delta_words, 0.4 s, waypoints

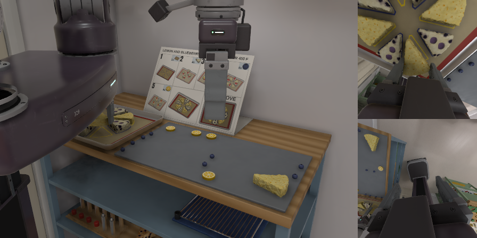R 55 155 467, 0 100 0, -11 0 -99, 94. L -282 417 1042, 0 100 -1, 98 0 -19, 66. Base. Camera 480, 0 37 93, 100 1 0

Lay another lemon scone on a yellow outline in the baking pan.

R right 0 tipaway 0 L right 1 down 20 near 1 ccw 1 close 9 B500500500
